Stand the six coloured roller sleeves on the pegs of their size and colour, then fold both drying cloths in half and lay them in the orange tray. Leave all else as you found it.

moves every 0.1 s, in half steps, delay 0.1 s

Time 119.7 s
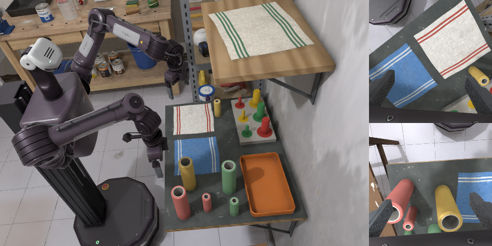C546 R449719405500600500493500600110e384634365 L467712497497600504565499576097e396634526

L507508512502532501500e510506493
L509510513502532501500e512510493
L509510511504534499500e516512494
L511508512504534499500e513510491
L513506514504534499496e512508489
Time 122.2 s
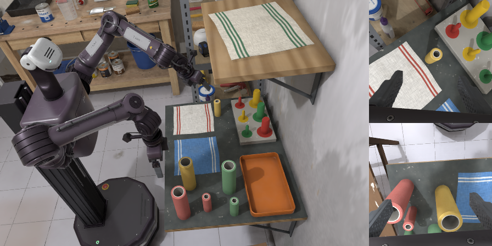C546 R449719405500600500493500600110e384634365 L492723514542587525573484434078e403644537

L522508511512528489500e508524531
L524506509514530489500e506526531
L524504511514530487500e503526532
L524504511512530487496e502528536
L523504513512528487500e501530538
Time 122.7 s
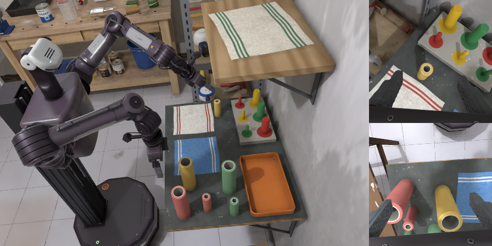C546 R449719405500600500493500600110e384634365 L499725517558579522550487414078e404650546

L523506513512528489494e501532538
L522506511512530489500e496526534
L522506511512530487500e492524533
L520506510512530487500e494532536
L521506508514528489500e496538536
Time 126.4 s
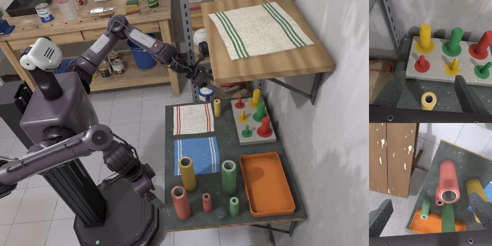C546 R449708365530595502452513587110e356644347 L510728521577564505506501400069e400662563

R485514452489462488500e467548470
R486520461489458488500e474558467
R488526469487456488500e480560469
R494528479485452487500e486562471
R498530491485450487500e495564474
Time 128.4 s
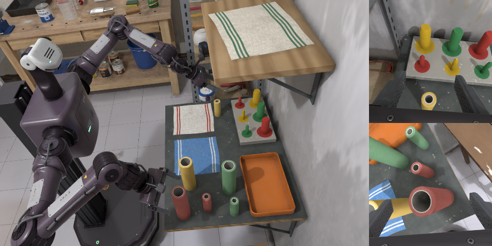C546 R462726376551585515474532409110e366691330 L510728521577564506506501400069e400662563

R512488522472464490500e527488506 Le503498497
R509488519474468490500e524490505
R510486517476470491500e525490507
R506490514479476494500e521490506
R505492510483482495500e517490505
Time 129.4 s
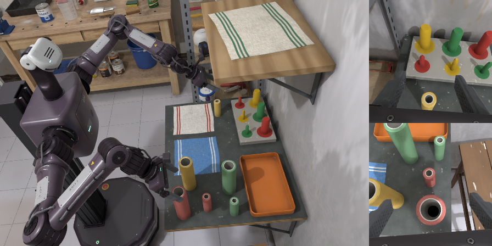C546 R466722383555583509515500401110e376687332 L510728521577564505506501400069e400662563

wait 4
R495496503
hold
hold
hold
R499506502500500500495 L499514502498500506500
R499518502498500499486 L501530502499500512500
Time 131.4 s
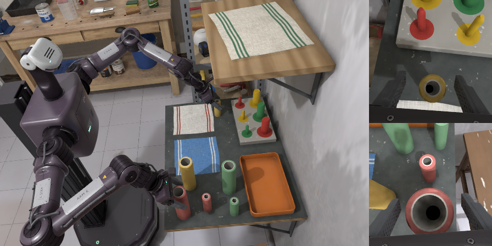C546 R467744383555583508515500401087e372691331 L512761521555583504506500400069e413676554

R498508501501500498497 L498512501e504522501
Le503506497
hold
hold
R498498501 L498500501
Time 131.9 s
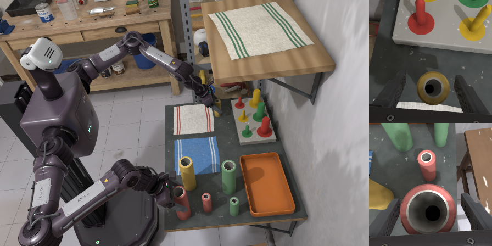C546 R467747383556583508515500401087e371692330 L512765521556583504507500400069e413679555

hold
hold
hold
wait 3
L499498504
hold
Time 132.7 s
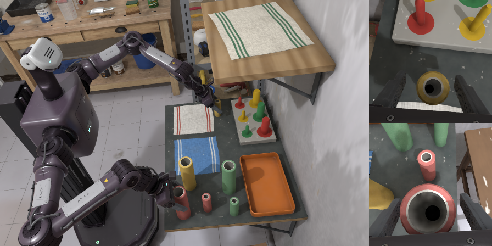C546 R467747383556583509515500401084e371692330 L512765521556583504506500400069e413680555

hold
hold
R499498504 L500500500
R500496506500500500494 L504502499500500500494
hold
hold
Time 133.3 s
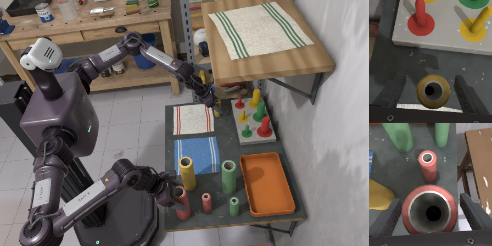C546 R468747384556583509515500401084e371692331 L513766521556583504507500400069e414680554

hold
R498498501500500500494
L498498501500500500494
R498498501500500500494
L498498501500500500494
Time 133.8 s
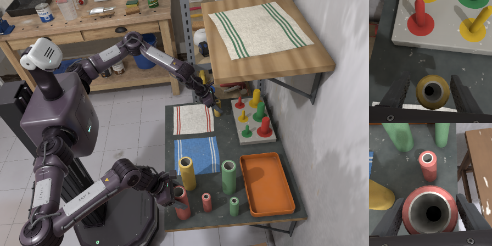C546 R468747384556583509515500401066e372692331 L513766521555583504506500400057e414680554

R498498501498500499494
L498498501498500499494
R498498501500500500494
L498500501500500500494
R498498501500500500494
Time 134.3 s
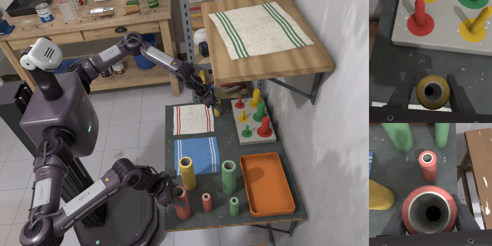C546 R468747384556583508515500401054e372692331 L513766521555583503506500400039e414680554

L498498501500500500494
hold
L498498501500500500494
hold
L498498501501500498494
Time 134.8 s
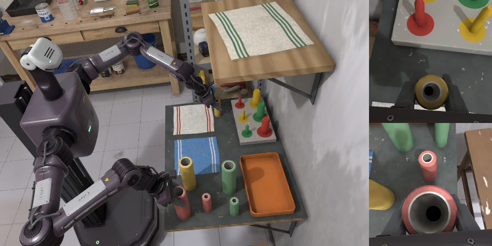C546 R468747384556583508515500401053e372692331 L513766520555583504506500400032e414680554

hold
hold
R499484502 L498488501
R499464502 L499476502
R499442502 L499458502
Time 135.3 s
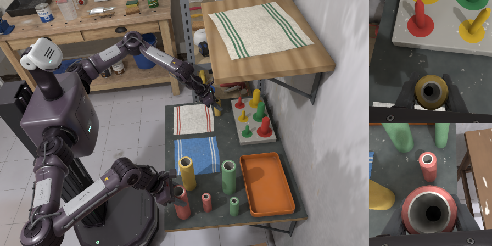C546 R468745384555583508515500401053e372691331 L513764520556583504506500400032e414680554

R497428503 L499444502
R497420503 L500438500
R498420501 L500442500
R498434501 L499454502
R496450505e517480507 L499464502
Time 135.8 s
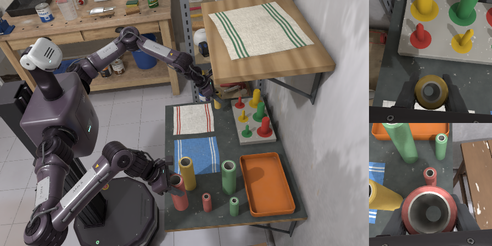C546 R468725384556583508515500401053e376689332 L514750520556583504506500400032e412674554

R496456507e513474506 L499468502
R496454507e507464506 L500466500
R494454507e502456507 L506466495500504500500
R493448504e498454508 L511464491500508500500
R492442506e497450510 L518466489500510500500
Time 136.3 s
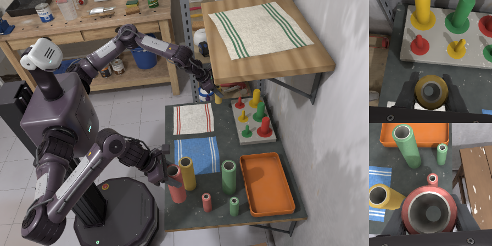C546 R467713385555583508515500401053e377681333 L515741519556583503504500400032e411670553

R491434510e496442513 L531478480500516500500
R490432512e494440515 L540486476500520500500
R491446508e494454513 L532494482498516499500
R494466505e497470510 L517496490498510499500
R494484505 L505496497
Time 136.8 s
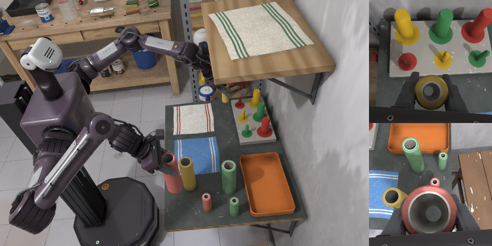C546 R465698387555583508515500401053e375667336 L524737514555583495490500400032e415669546

hold
L498498501501500498500
hold
hold
L496500501
L495500496 B501500502
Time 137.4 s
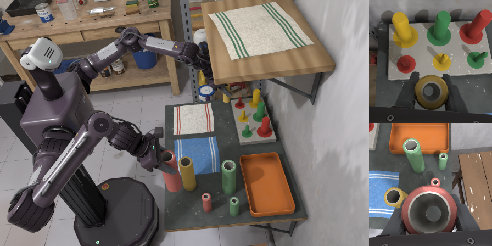C546 R465697387555583508515500401053e375666336 L524736514556583494489500401032e415670545

L494498492500502500500 B502500504
L494498486 B504500506
R499498502 L494500477500504500500 B506500508
L494500471500504500500 B507500511
L491500466500506500500 B508500513
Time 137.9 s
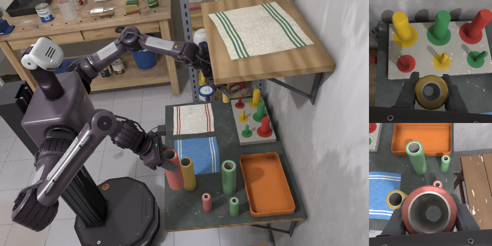C546 R468697389555583509517500401053e379666337 L524736514556583494489500401032e416669546

L488498463500506500500 B509500515
L487496459500506500500 B510500516
L487498452498508499500 B511500518
L488498449498508499500 B512501520
L487500446500508500500 B513501521
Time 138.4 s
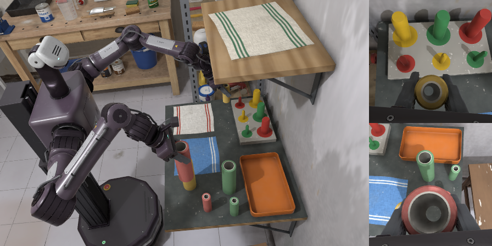C546 R477697397555583512523500403053e391666340 L524736513556583494489500401032e417669548

L485500446500508500500 B514500522
L484498441500510500500e507492475 B514500522
L484498439500510500500 B514500523
L484496439500510500500 B514500523
L482498441500508500500 B515500523
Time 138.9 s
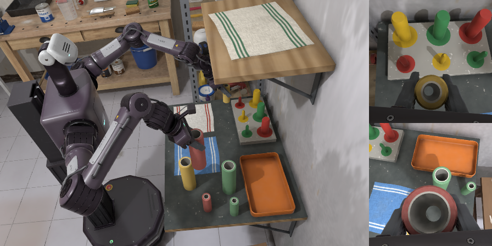C546 R489697410553583517531500405053e408666346 L524736514556583494489500401032e418667551

L484498441500508500500 B515501523
L486500442498510499500 B514501523
L485500444498510499500 B513500522
L485498446500508500500 B513500521
L485496446500508500500 B512500520
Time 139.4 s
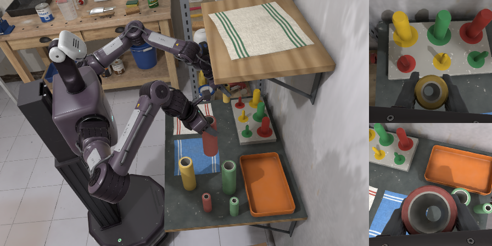C546 R501697425552583522539500408053e426666354 L524737514556583494489500401032e420667554

L487498450500508500500 B511500518
L489498459500506500500 B511500516
L488498461500506500500 B510500515
L491498468500506500500 B508500513
L491498472500504500500 B506500511
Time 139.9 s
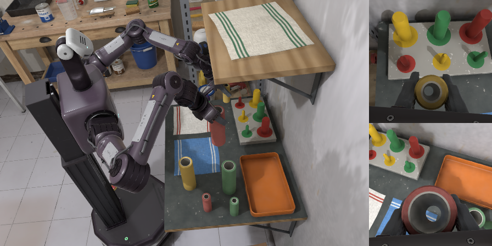C546 R509697437550583525545500411053e439666361 L524736514555583494489500401032e422666556

L490496476500504500500 B505501509
L492498483 B504500507
L494498492 B503500504
L497500497
hold
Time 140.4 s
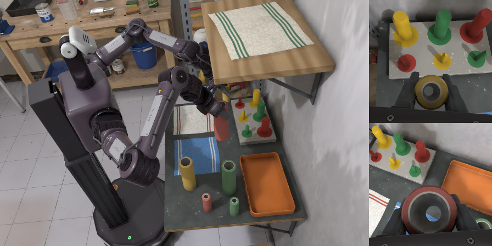C546 R512697443549583527548500412053e445666364 L524736514555583494490500401032e422666557

hold
L508500494
L525506486
L545512476
L559514469501500498500
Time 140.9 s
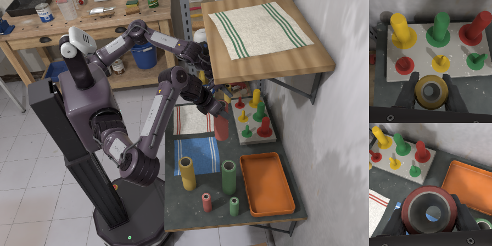C546 R512697443549583527548500412053e445666364 L527737513555583494490500401032e424667553

L565514463
L563514464
L543512473
L521510485
L506504495
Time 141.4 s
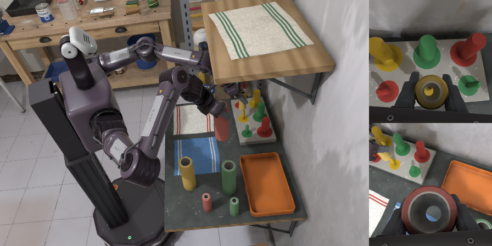C546 R512697442549583527548500412053e445666364 L544742503555583495489500401032e433677531

L498500501
L495500503501502498500
hold
L494498500
hold
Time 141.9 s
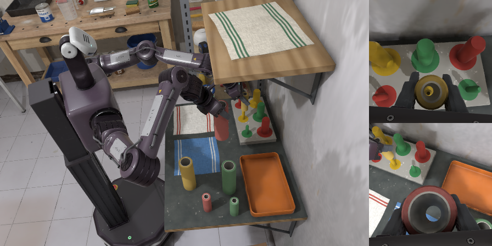C546 R512697443549583527548500412053e445666364 L545743503556583494489501401032e433679529

hold
hold
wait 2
L493498504
hold
hold
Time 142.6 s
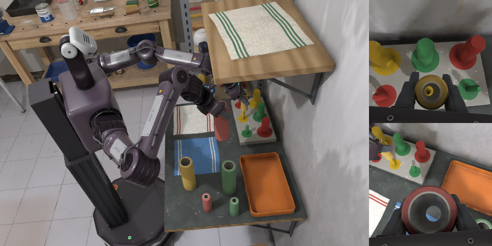C546 R512697442549583527548500412053e445666364 L545743503556583495489501401032e433678529

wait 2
L494500500
L492502500
L491504502
L493508502
L494510500
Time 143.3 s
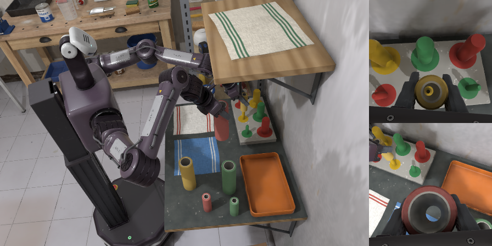C546 R512697443549583527548500412053e445666364 L544744503556583494489501401032e433678530

L496510501
L495508503
L495508503
L495508503
L495508503
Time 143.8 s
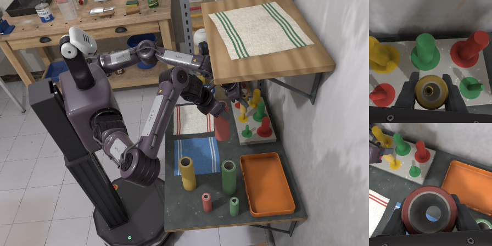C546 R512697443549583527548500412053e445666364 L544747503556583494489501401032e433679531

L496508501
L496510501
L494510500
L494510500
L496510501
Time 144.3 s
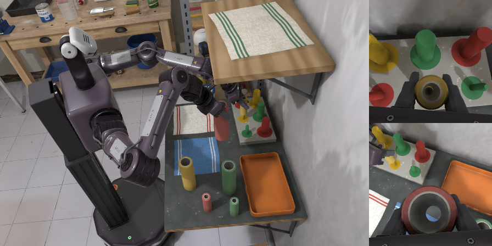C546 R512697443549583527548500412053e445666364 L544750503556583494489501401032e434681531

L495508503
L493508502
L491510502
L491510502
L493510502
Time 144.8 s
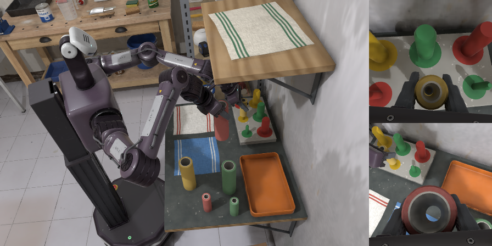C546 R512697443549583527548500412053e445666364 L544753503556582495489501401032e434682532

L496510501
L496510501499500502500
L496508501
L496508501
L496508501
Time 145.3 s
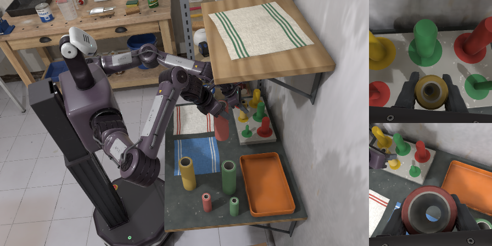C546 R512697443549583527548500412053e445666364 L544756503556583494489501401032e434684531

L496508501
L496508501
L496510501
L496508501
L496508501
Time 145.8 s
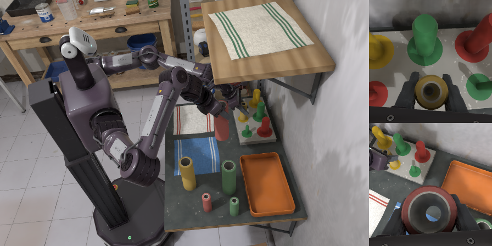C546 R512697443549583527548500412053e445666364 L544759503556583494489501401032e434687530

L496506501
hold
hold
L496498501
hold
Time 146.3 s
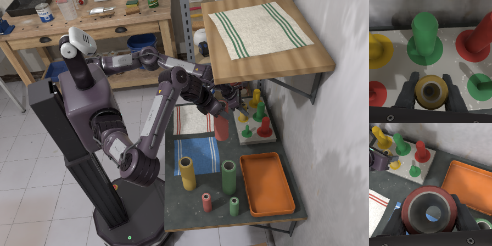C546 R512697443549583527548500412053e445666364 L544760503556583494489501401032e434687530

hold
hold
L496498501501500498530
hold
hold
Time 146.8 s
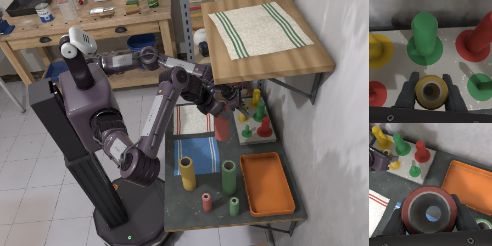C546 R512697443549583527548500412053e445666364 L544760503556583495489501401032e434687530

hold
hold
hold
L495498503
L490490505
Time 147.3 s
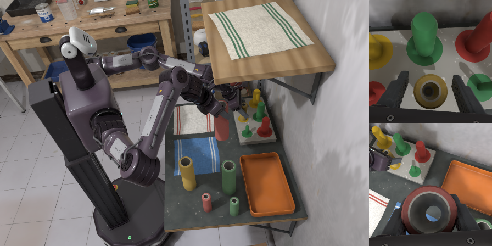C546 R512697443549583527548500412053e445666364 L544760503556583495489501401062e434687530

L481478507
L470456510
L457434510499500502503
L442426512
L427434516500500500506
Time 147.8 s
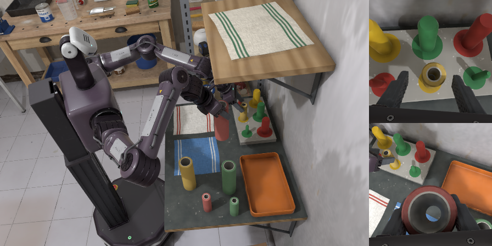C546 R512697443549583527548500412053e445666364 L537749505556583494489501401062e432678539

L416448525
L411462534499500502503
L410470538
L408474538499500502503
L406474537
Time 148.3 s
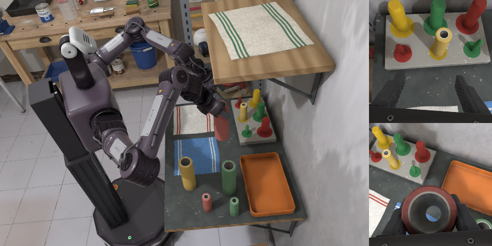C546 R512697443549583527548500412053e445666364 L514737512556582495489501401074e420666561

L403474538500500500504e438478563
L405476539e435482558
L408480538499500502503e434490554
L410484538e434494549
L410484538499500502504
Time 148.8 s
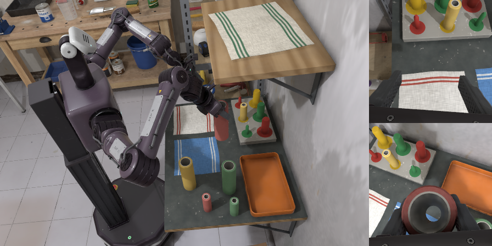C546 R512697443549583527548500412053e445666364 L489730522557582494489501401081e402661579

L408482538
L408480538
L424482532
L450488523
L473494513
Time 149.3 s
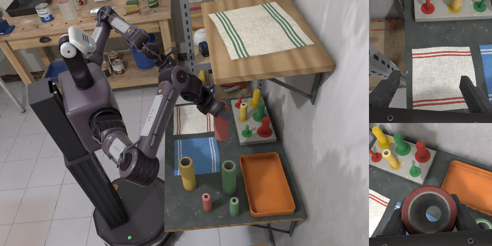C546 R512697443549583527548500412053e445666364 L467725531557582494489501401085e381662591

hold
hold
hold
L496498501
hold
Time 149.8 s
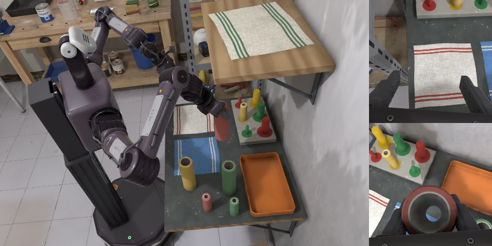C546 R512697443549583527548500412053e445666364 L465725532556583494489501401085e378663592

hold
L498498499
hold
hold
R499500502
R505508510
